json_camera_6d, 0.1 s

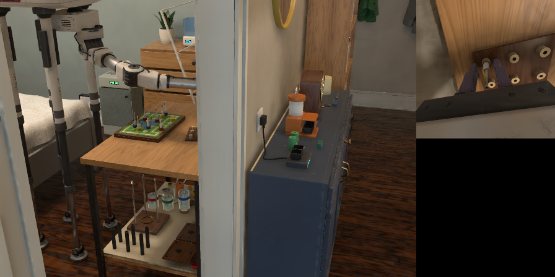R 29 -27 2166, 2 92 38, -99 -3 10, 33. Base. Camera 820, -1 -92 -38
{"arm": {"position": [0.029, -0.027, 2.166], "rotation": [-0.106, 0.382, -0.918, -0.994, -0.026, 0.104], "gripper": 0.033}, "base": [0.000, 0.000, 0.000]}

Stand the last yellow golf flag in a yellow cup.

{"arm": {"position": [0.028, -0.027, 2.167], "rotation": [-0.106, 0.382, -0.918, -0.994, -0.026, 0.104], "gripper": 0.029}, "base": [0.000, 0.000, 0.000]}
